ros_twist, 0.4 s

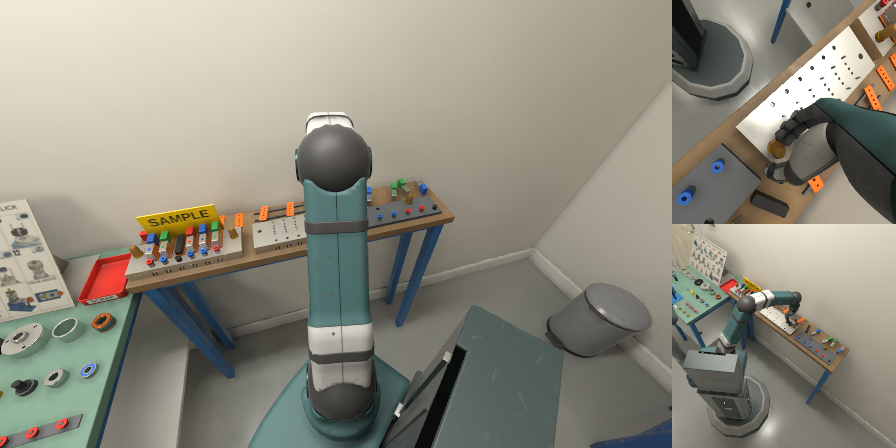R 361 -401 62, -31 -52 -80, 41 68 -60, 37, tips 15 21 124, 24 73 125, 7 73 125. Base. Head -53 44. Camera -10 107 600, 43 -57 -69, -80 -60 0

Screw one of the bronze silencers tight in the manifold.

twist: {linear: {x: -0.005, y: 0.002, z: -0.009}, angular: {x: 0.00, y: 0.00, z: 1.24}}
gripper: {position: 0.037}
thumb: {thumb_x: 0.000, thumb_y: 0.000, thumb_z: 0.000}
index: {index_x: 0.000, index_y: 0.000, index_z: 0.000}
middle: {middle_x: 0.000, middle_y: 0.000, middle_z: 0.000}
cmd_vel: {linear: {x: 0.000, y: 0.000}, angular: {z: 0.000}}
head: {pan: 0.00, tilt: 0.00}
